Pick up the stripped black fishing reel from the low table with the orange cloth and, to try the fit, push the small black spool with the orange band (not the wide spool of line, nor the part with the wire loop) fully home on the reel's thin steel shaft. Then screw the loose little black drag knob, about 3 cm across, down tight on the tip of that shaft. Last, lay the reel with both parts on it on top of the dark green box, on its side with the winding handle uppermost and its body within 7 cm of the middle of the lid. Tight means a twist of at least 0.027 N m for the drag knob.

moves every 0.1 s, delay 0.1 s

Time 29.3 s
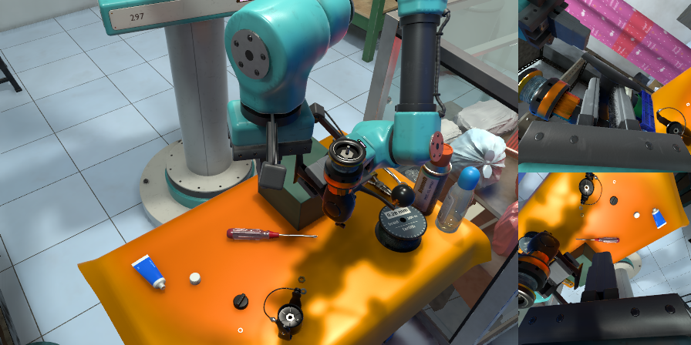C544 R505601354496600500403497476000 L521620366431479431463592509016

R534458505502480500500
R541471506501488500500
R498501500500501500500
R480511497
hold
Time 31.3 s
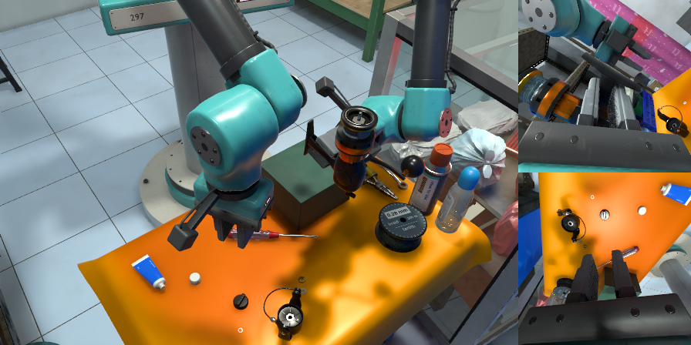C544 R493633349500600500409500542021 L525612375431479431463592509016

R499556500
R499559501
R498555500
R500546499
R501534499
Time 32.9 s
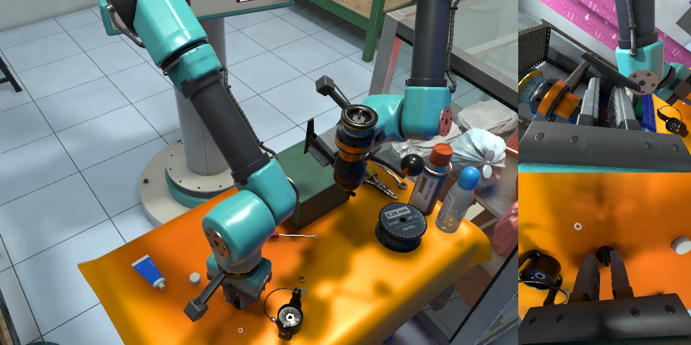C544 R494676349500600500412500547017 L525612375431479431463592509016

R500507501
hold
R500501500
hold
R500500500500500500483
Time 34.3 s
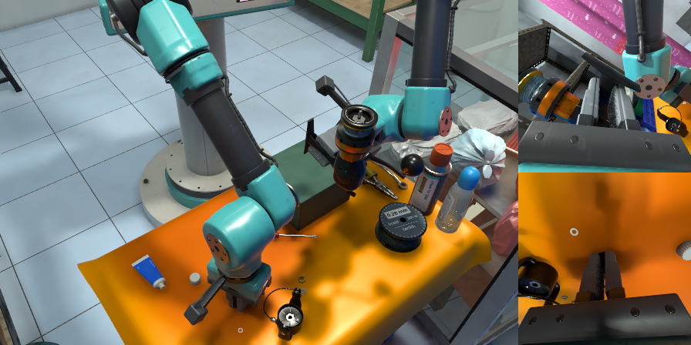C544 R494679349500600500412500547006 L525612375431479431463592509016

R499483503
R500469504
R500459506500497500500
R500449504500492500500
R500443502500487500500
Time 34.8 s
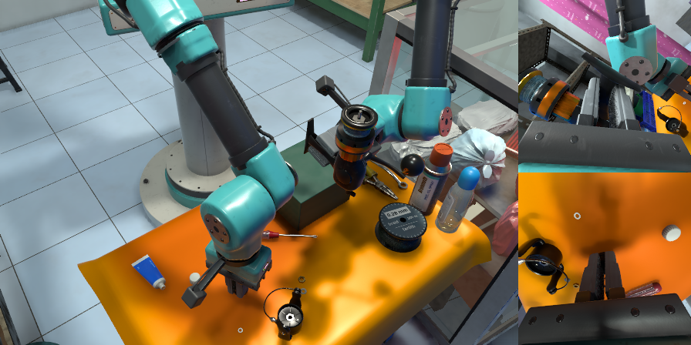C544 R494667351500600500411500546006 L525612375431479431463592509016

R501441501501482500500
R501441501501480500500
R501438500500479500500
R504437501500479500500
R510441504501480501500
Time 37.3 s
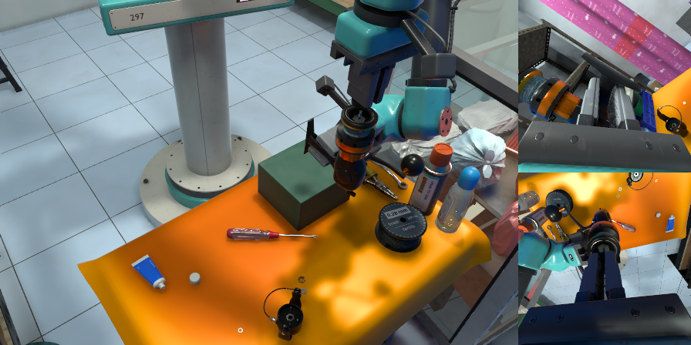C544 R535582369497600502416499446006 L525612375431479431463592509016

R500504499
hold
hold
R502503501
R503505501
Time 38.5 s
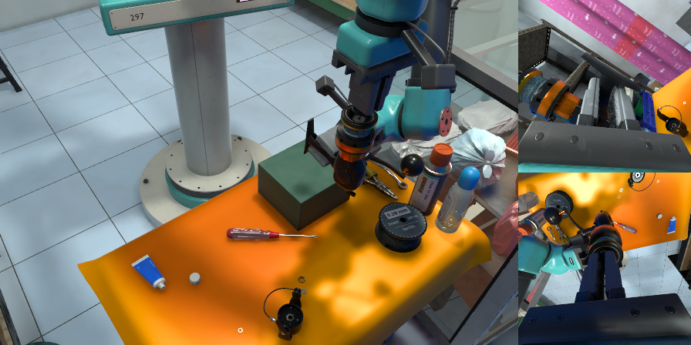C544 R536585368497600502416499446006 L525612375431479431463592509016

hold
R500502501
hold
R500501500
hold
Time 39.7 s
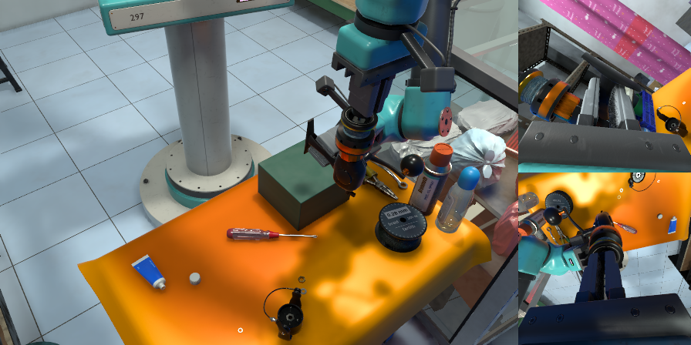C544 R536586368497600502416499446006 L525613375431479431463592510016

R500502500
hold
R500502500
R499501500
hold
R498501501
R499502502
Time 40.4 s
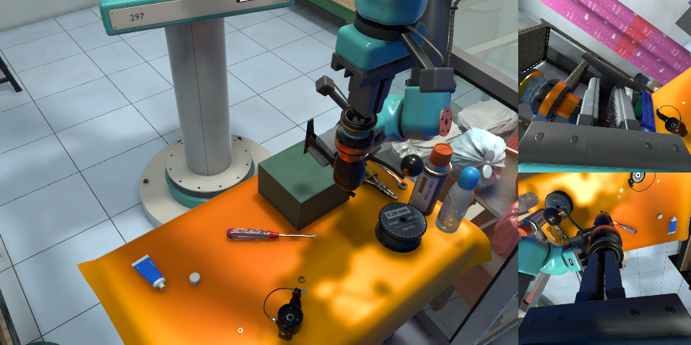C544 R536586368497600502416499446006 L525613375431479431463592510016

R500502501
R501501500
R501500499
hold
R500501500
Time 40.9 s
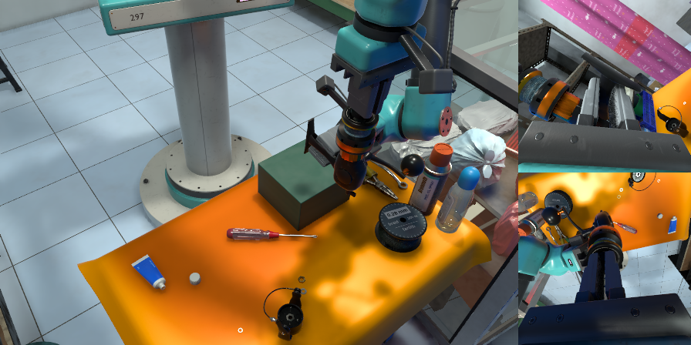C544 R536586369497600502416498446006 L525612375431479431462592510016

R500501500500500500500
R500502500
L500499500
R500502500
hold
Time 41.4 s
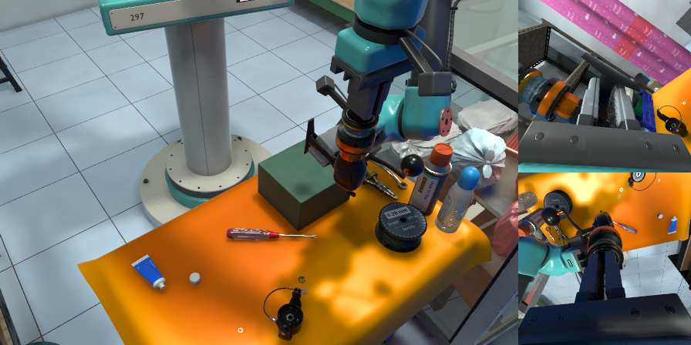C544 R536587369497600502416498446006 L525612375431479431462592510016

R500502500
hold
R500502500
hold
R500502500
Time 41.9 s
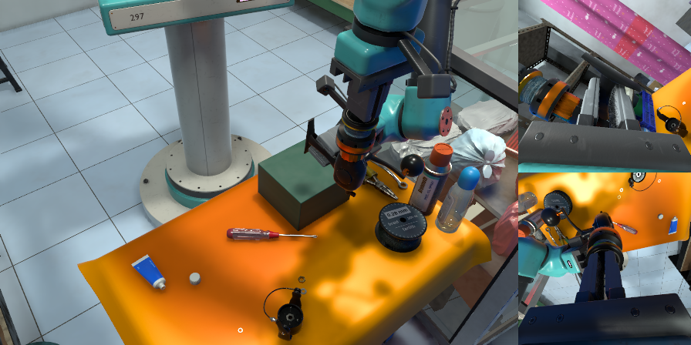C544 R536588369497600502416498446006 L525612375431479431462592510016

R500502500
hold
R500502500
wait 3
R500500500 L500500500500500500500
hold
hold
L500499500
hold
R500500500500500500515
R500500500500500500503
hold
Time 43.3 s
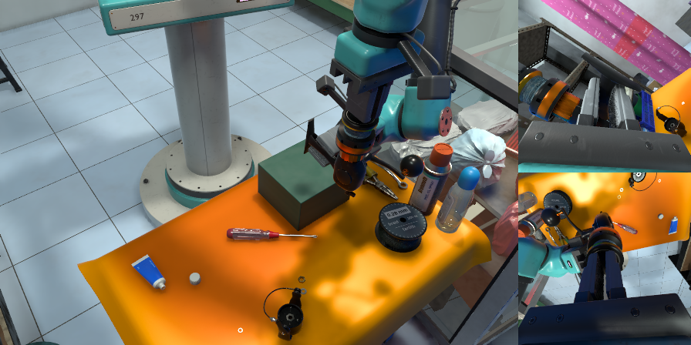C544 R536588369497600502416499446012 L525613375431479431462592510016

R499498501501500501500
R499498501501506501500
R500499501500526501500
R500500500499543501500
R500500500498550502500
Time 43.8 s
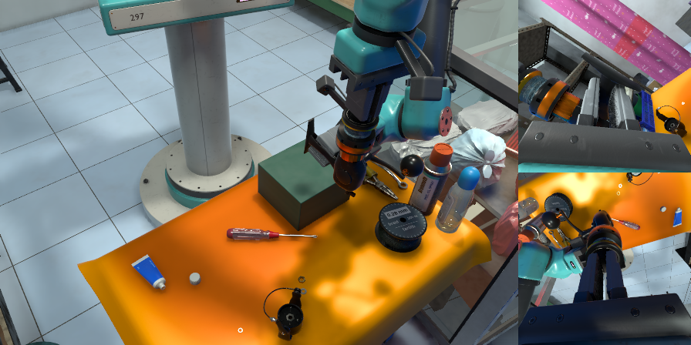C544 R536588369496600503408498462009 L525613375431479431462592510016

R500500500498552502500
R500500500498551502500
R500500500498552502500
R500500500498551502500
R500500500498552502500
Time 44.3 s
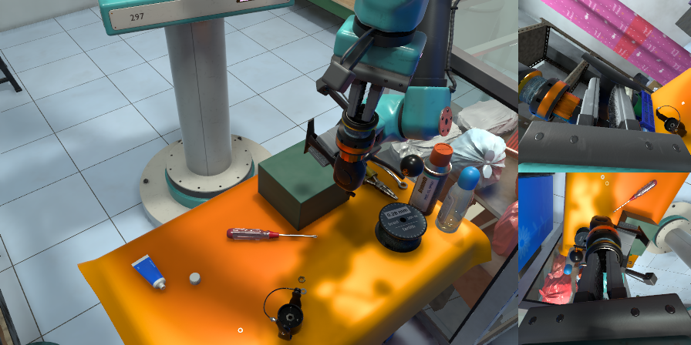C544 R536588369496600503415495552009 L525613375431479431462592510016

R500500500498552501500
R500500500498551501500
R500499500498551502500
R500499500498551502500
R500500500498551501500
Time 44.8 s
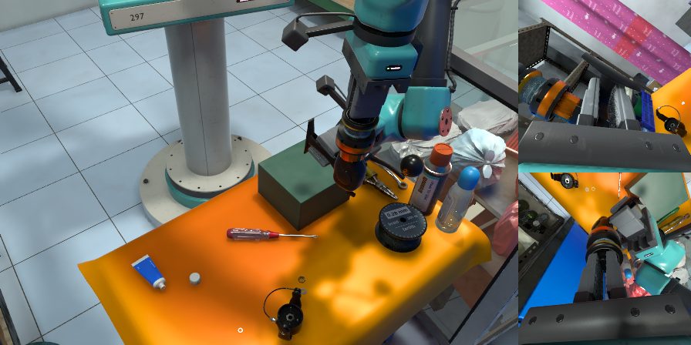C544 R536588368496600503495497600009 L525613375431479431462592510016

R500500500498552501500
R500500500499552502500
R500499500499552502500
R500500500498552502500
R500500500498551502500
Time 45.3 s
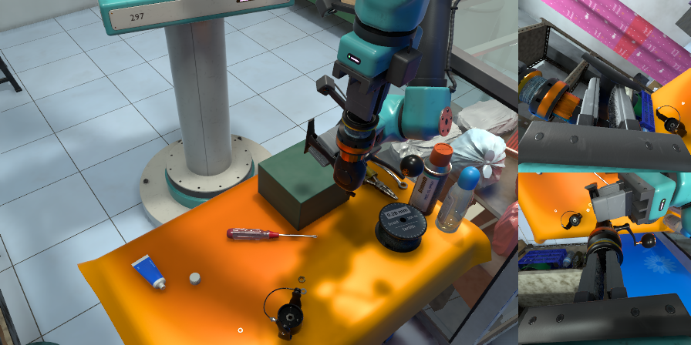C544 R536587368496600504580501560009 L525613375431479431462592510016

R500500500498552501500
R500500500498551501500
R500500500498551502500
R500500500498552502500
R500500500498552502500
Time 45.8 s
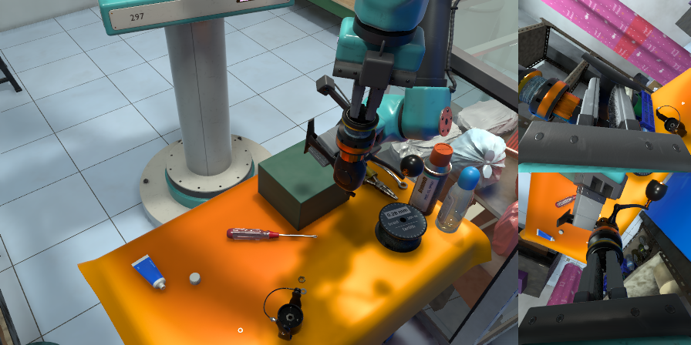C544 R536587368496600503595505469009 L525613375431479431462592510016

R500500500498552502500
R500501500498552501500
R500501500498552501500 L500499500499500499500
R500500500498551502500
R501500500498552502500
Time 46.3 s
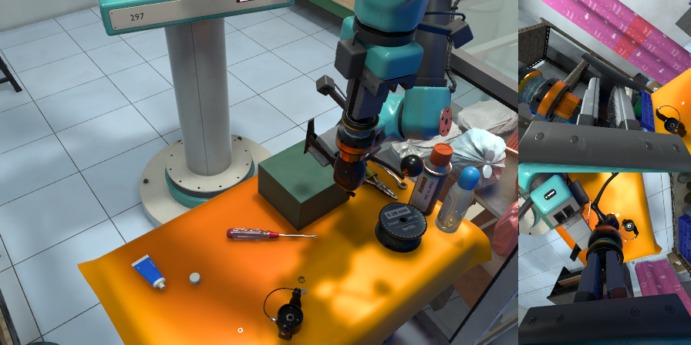C544 R535588369497600503529504404009 L525613375431479431462592510016

R501500500498550502522
R500501500499534501500 L500500500
R500500500499514500500
hold
R500500500500498500500
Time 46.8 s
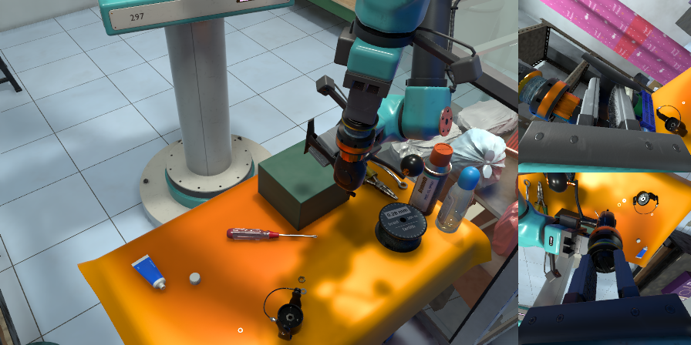C544 R536588369496600503460501408030 L525613375431479431463592510016

R500500500501482500500
R500500500502462499500
R500500501502451498500
R500500501502449498500
R500499500502449498500
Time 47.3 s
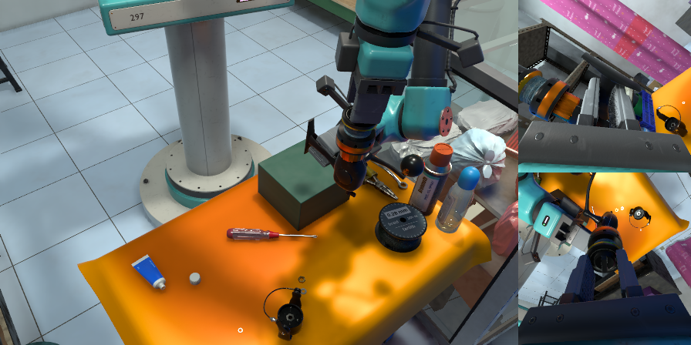C544 R536588369496600503507504400031 L525613375431479431463592510016

R500500500502448498500
R499500500501450498500
R499500500501448499500
R500500500502448499500
R501500500502448498500
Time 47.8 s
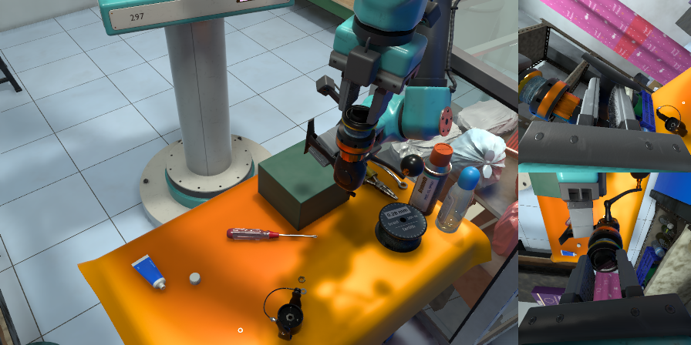C544 R535588369496600503585505448031 L525613375431479431463592510016

R500500500502449498500
R499500500502449499500
R499500499502448499500
R500500499502448498500
R500501500502449498500
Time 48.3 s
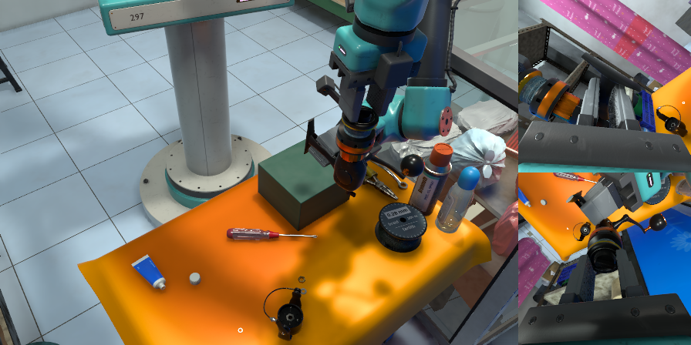C544 R536588368496600503591502542031 L525613375431479431463592510016

R500501500502448499500
R500500500502448499500
R501499500502449498500
R500499500502448498500
R500500501502449498500
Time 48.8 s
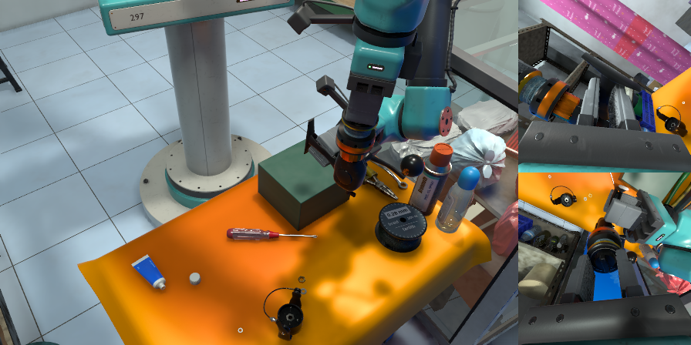C544 R536588368496600503517497598031 L525613375431479431463592510016

R500500501502448499500
R501500500502448499500
R500501500502448498500
R499501500502449498500
R499500500502449498500
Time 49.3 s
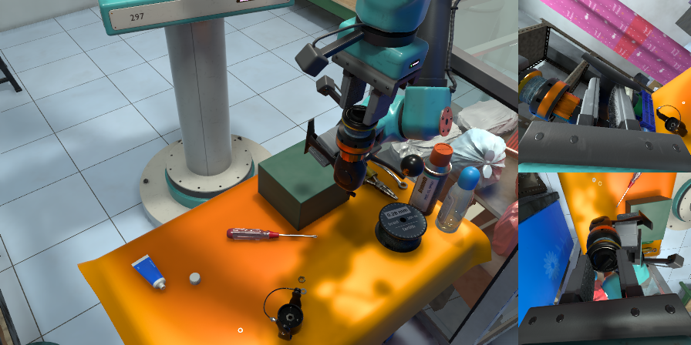C544 R536588369496600504429495570031 L525613375431479431463592510016

R500500501502449498500
R500500500501449498500
R500499500501448498500
R500499499502448498500
R500499499502449499500
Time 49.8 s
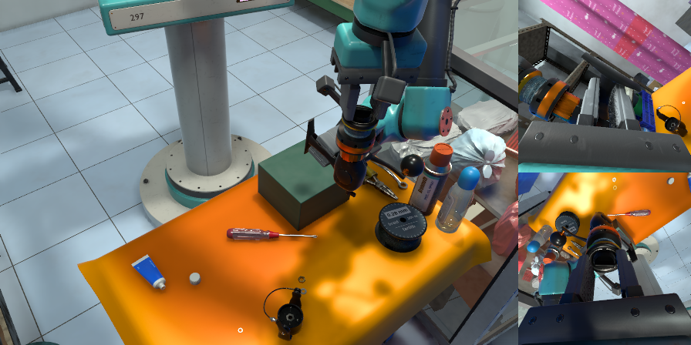C544 R536588369496600503402497482031 L525613375431479431463592510016

R500500500501466499500
R500500501501486499500
R500500500
R500500499500500500479
R500500500
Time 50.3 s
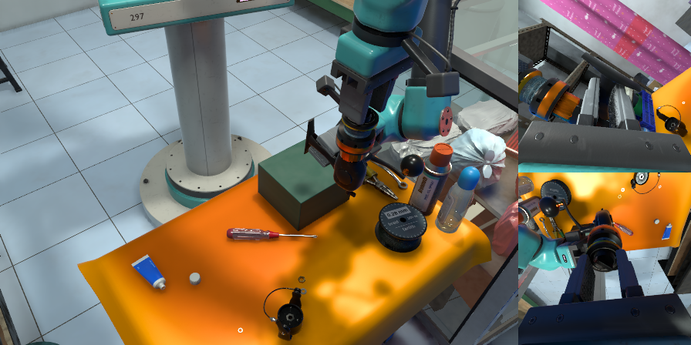C544 R536588369497600504423500436031 L525613375431479431463592510016

hold
hold
hold
hold
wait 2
R500500500499522501500
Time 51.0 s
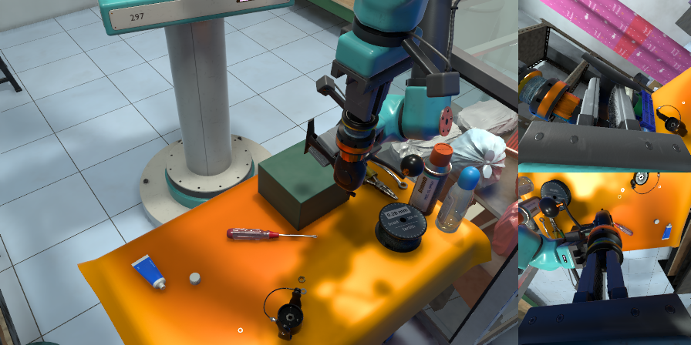C544 R536588369496600503423499436010 L525613375431479431463592510016

R500500500498543502500
R500500500498551502500
R500500499498552501500
R500500499498552501500
R500500500498551502500
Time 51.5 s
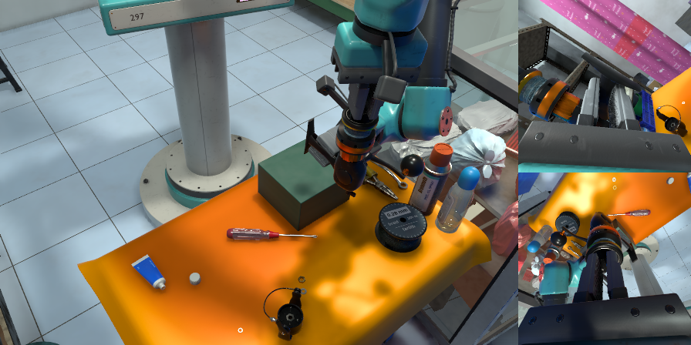C544 R536588369496600503400496501010 L525613375431479431463592510016

R500500501498551502500
R501500501498551502500
R500500501498552502500
R500501500498551501500
R500500500498551501500
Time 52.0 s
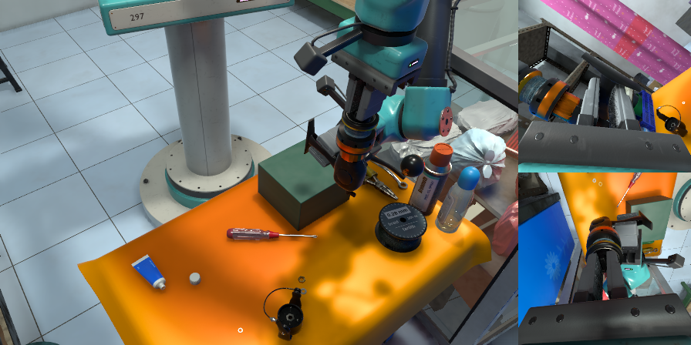C544 R536588369496600503444495583010 L526613375431479431462592510016

R500500500499552502500
R501500500499551502500
R500501500498551501500
R500500500498552502500
R500500500498552502500
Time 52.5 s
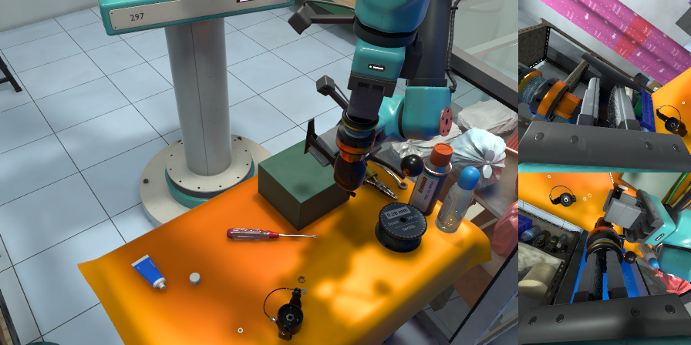C544 R536588369497600503536498593010 L525613375431479431462592510016

R500500500498552502500
R500500500498552502500
R500500500498552501500
R500500500498551501500
R499499500498551502500
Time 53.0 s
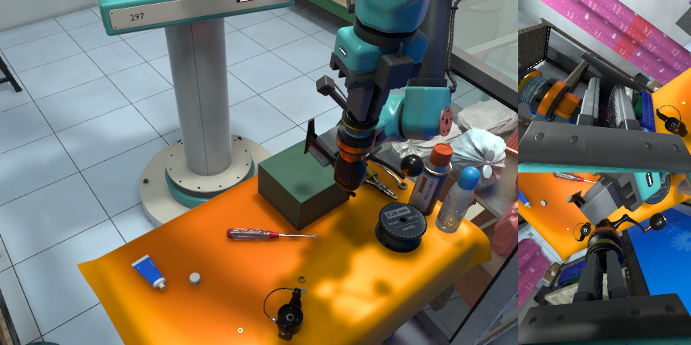C544 R536588368496600503597503523010 L526613375431479431462592510016

R500500500498551502500
R500500500498552501500
R500500500498552501500
R499499500498552502500
R500499500498551502500
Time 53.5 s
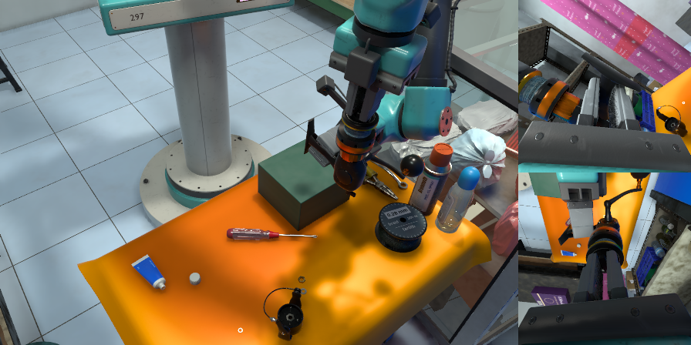C544 R535588369497600503574505433010 L525613375431479431463592510016

R500500500498552502500
R500501500498551501500
R500501500498552501500
R501500500498547502521
R501500500499530501500
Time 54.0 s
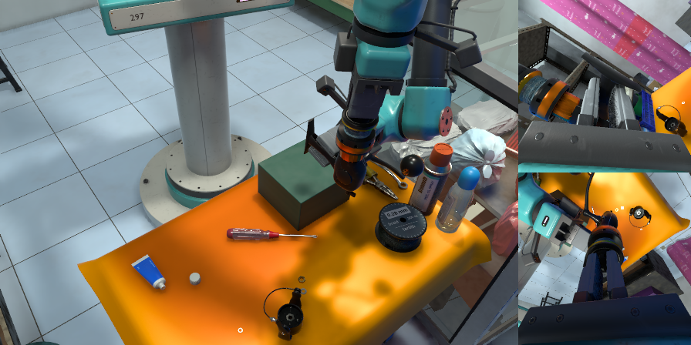C544 R535588369497600503486503401010 L525613375431479431463592510016

hold
hold
R500500501500496500500
R500500500501479500500
R500500500501459499500
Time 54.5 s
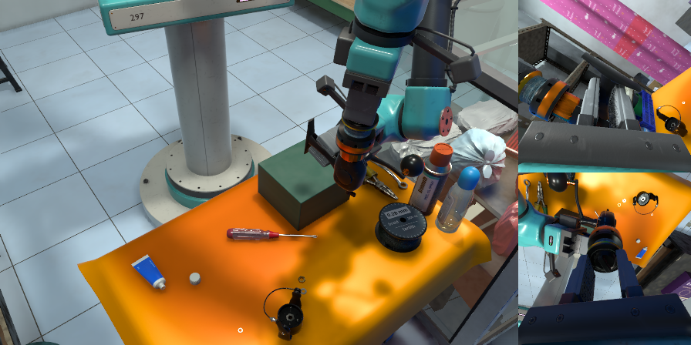C544 R536588369496600503462502407031 L525613375431479431463592510016

R499500500502450498500
R499500500502449498500
R499500499502448498500
R500500500502449498500
R500500500502448499500
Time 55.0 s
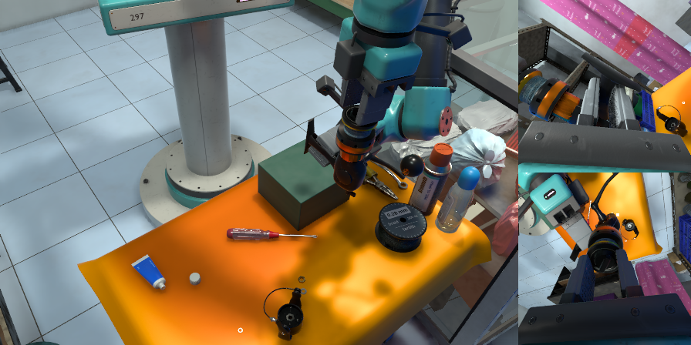C544 R535588369496600503546504412031 L525613375431479431463592510016

R500500500502448499500
R500500500502448498500
R500500500502448498500
R500500500502449498500
R500500500502449498500
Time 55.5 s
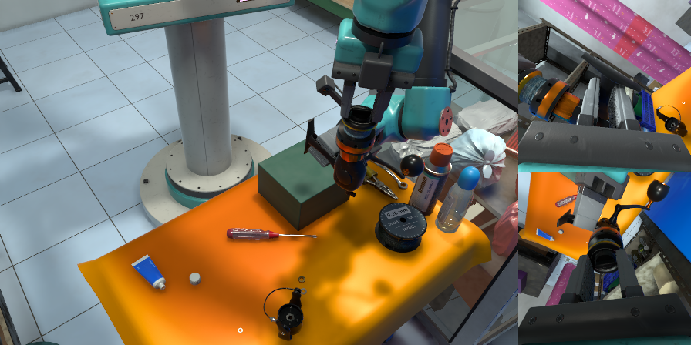C544 R535588369496600503599504489031 L525613375431479431463592510016

R500500500502448498500
R501500500502448499500
R501500500501449499500
R501500500502449498500
R500499500502448498500
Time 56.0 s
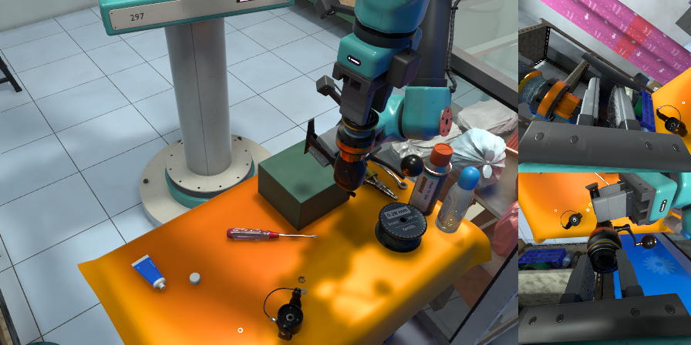C544 R536588368496600503566500575031 L525613375431479431463592510016

R500500500502449498500
R500500500502448499500
R500500500502449499500
R500500500502449498500
R499500500502448498500
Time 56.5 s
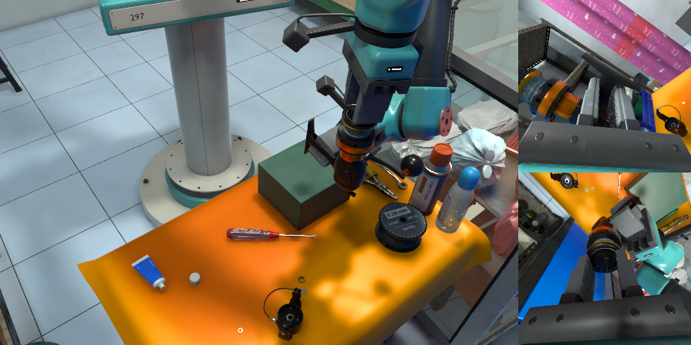C544 R536588369496600504475496597031 L525613375431479431463592510016

R499500500502448498500
R500500499502448498500
R500500499501449498500
R500500500501449498500
R500500500502448498500
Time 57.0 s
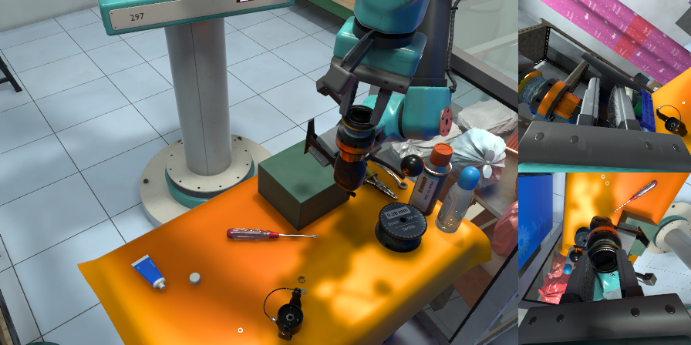C544 R536588369496600503406495534031 L525613375431479431463592510016

R501500500502448499500
R501500500502449499500
R501500500502452498500
R500500500501469499500
hold
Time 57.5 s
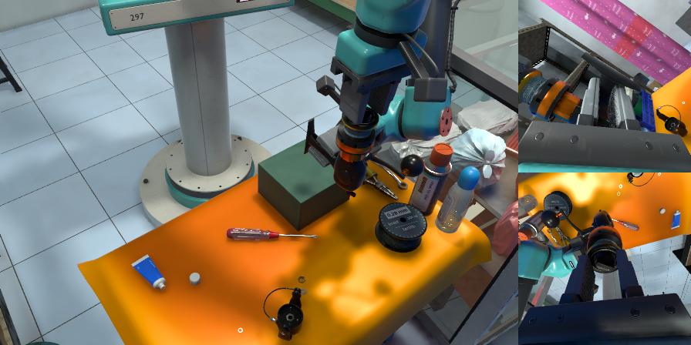C544 R536588369496600504417499444031 L525613375431479431463592510016

R500500500500498500500
R500500500500500500479
R500500500
hold
hold
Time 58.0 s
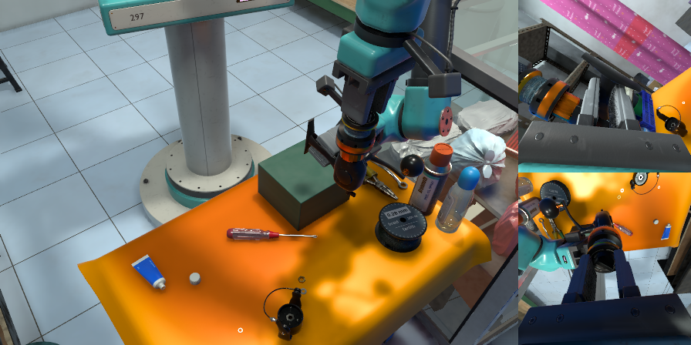C544 R536588369496600503423499436022 L525613375431479431463592510016

hold
hold
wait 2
R500500500499522500500
R500500500498543501500
R499500501498551502500
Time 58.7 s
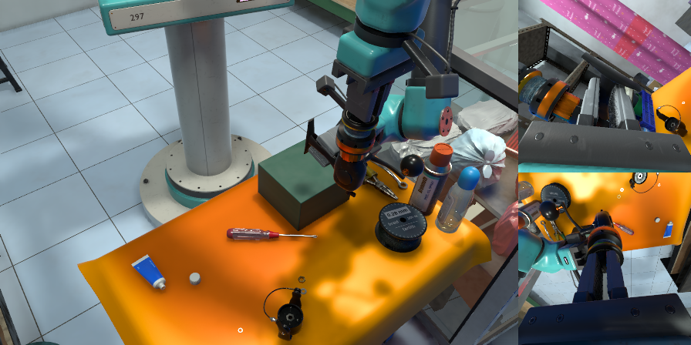C544 R536588369496600503416498446010 L525613375431479431463592510016

R500501501498552502500
R500500500498552501500
R500500500498552501500
R500499500498552502500
R500500499498552502500
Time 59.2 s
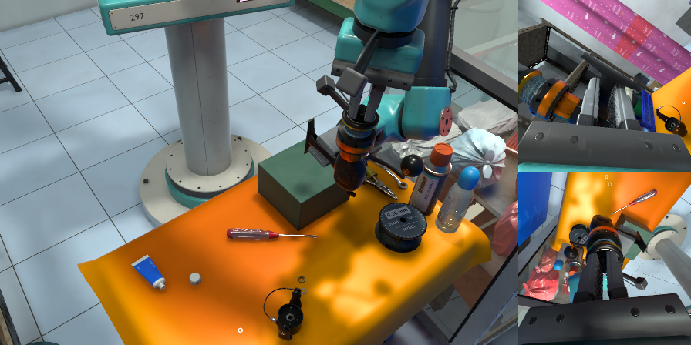C544 R536588369496600503408496539010 L525613375431479431462592510016

R500500500498551501500
R500500500498552501500
R500500501498553502500
R500500501498553502500
R500500500498552501500
